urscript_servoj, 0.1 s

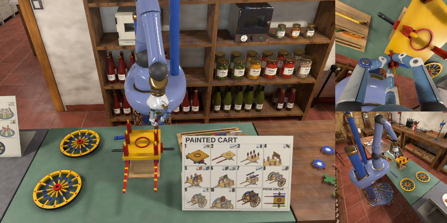R joints -17 12 -6 131 -4 38 107, 381 52 210, 0 -6 -100, -3 -100 6, 10, tips 0 -10 144, 13 4 146, -14 5 146. Torso joints 595. Base. Camera 1284 90 937, -80 1 -60, 3 100 -2
servoj([-0.2996, 0.2051, -0.0975, 2.2932, -0.0726, 0.6556, 1.8614])
rq_move(238)
set_thumb([0.000, -0.010, 0.144])
set_index([0.013, 0.004, 0.146])
set_middle([-0.014, 0.005, 0.146])
set_torso([0.595])
set_base([0.000, 0.000, 0.0000])

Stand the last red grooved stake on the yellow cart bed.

servoj([-0.2841, 0.2035, -0.0917, 2.3055, -0.0527, 0.6308, 1.8202])
rq_move(255)
set_thumb([0.000, -0.006, 0.143])
set_index([0.001, 0.001, 0.141])
set_middle([-0.003, 0.002, 0.141])
